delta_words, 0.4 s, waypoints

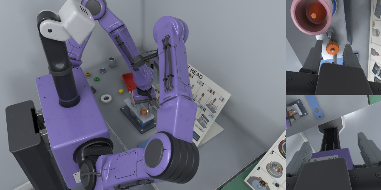R 74 570 611, 0 100 0, 41 0 -91, 94. L 6 913 837, 0 100 0, 97 0 23, 44. Base. Camera 1014, 0 70 72, 100 0 0

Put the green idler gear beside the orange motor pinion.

R left 1 L left 1 up 15 away 1 cw 1 open 1 B500500500
